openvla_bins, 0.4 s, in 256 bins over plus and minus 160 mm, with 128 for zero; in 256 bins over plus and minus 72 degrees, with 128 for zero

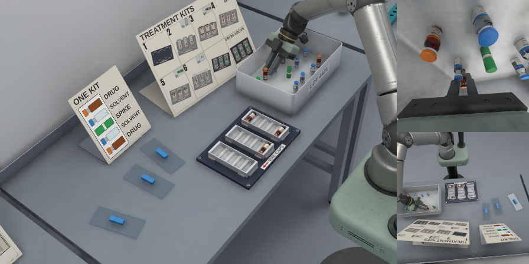R 246 -217 1953, -44 83 34, 60 56 -58, 15. Camera 1312, -6 -69 -72

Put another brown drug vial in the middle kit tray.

122 104 91 134 131 123 24
